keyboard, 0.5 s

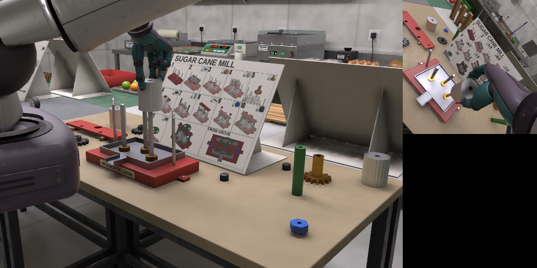R -125 160 999, 2 100 -1, 38 0 93, 50, tips 14 13 125, 24 77 125, 6 79 126, -10 42 56, -22 42 51. Base. Camera 391, 0 28 96, 100 -1 0

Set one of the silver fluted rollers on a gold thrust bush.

> a1 f20 x15
